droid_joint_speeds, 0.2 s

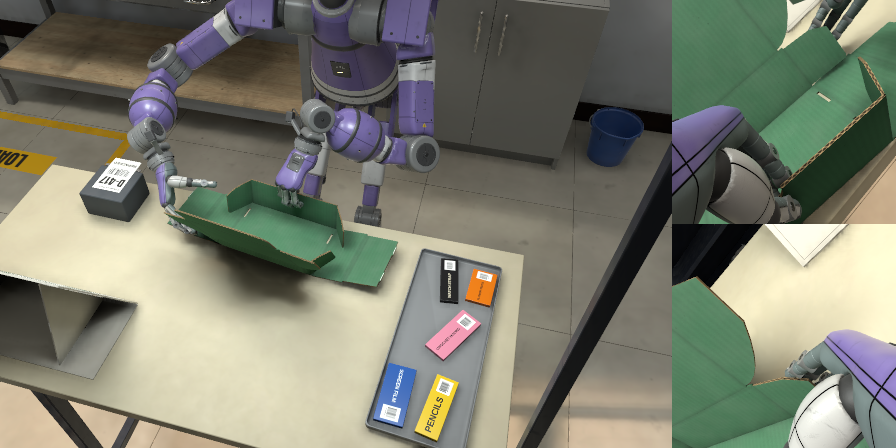R joints 54 56 -29 95 96 -47 64, 555 -198 891, 4 96 -27, 80 -19 -56, 96, tips 15 -13 123, 21 106 124, 4 106 126, -13 107 121. L joints 61 15 -48 123 16 -101 40, 443 -13 857, -4 0 -100, -95 31 3, 0, tips 16 -40 124, 21 -53 125, 4 -51 124, -12 -48 121. Torso joints 390. Base. Camera 1414 398 1916, -64 -20 -74, -28 96 -2

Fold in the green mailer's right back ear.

[-0.05, 0.35, -0.21, 0.61, -0.47, 0.39, 0.89, 0.00, 0.000, 0.000, 0.000, 0.000, 0.000, 0.000, 0.000, 0.000, 0.000, 0.000, 0.000, 0.000, 0.01, 0.00, 0.00, 0.00, 0.00, -0.01, 0.00, 1.00, -0.005, 0.001, -0.004, 0.000, 0.000, 0.000, 0.000, 0.000, 0.000, 0.004, 0.007, -0.002, -0.003, 0.000, 0.000, 0.00]
